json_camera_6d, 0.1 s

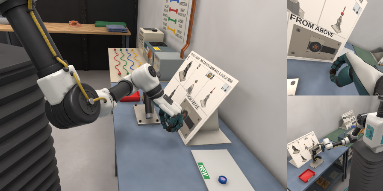R 99 120 799, -4 90 43, 94 18 -29, 16, tips 15 31 124, 24 62 125, 6 62 125, -10 43 56, -22 42 51. Base. Camera 507, 6 -90 -43
{"arm": {"position": [0.099, 0.120, 0.799], "rotation": [0.340, -0.389, 0.856, 0.940, 0.180, -0.291], "gripper": 0.016, "thumb": [0.015, 0.031, 0.124], "index": [0.024, 0.062, 0.125], "middle": [0.006, 0.062, 0.125], "ring": [-0.010, 0.043, 0.056], "little": [-0.022, 0.042, 0.051]}, "base": [0.000, 0.000, 0.000]}

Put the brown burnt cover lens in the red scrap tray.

{"arm": {"position": [0.099, 0.112, 0.804], "rotation": [0.286, -0.400, 0.871, 0.957, 0.158, -0.242], "gripper": 0.001, "thumb": [0.016, 0.043, 0.120], "index": [0.023, 0.056, 0.123], "middle": [0.006, 0.055, 0.123], "ring": [-0.010, 0.043, 0.056], "little": [-0.021, 0.042, 0.050]}, "base": [0.000, 0.000, 0.000]}
